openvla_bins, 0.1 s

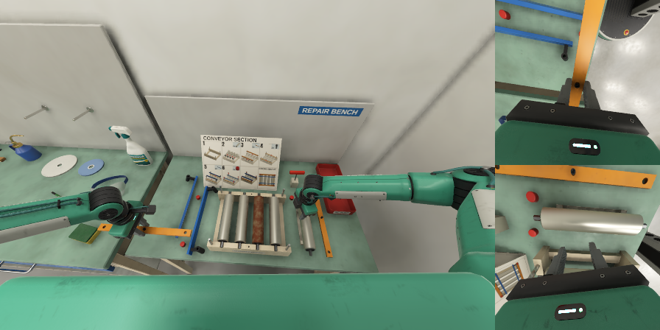R 238 214 753, 0 65 76, 19 75 -64, 46. L -387 239 613, 0 65 76, -6 76 -64, 24. Base. Camera 1675, 0 -65 -76

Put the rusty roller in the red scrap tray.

118 127 127 128 145 147 116 128 128 128 128 128 128 1 128 128 128
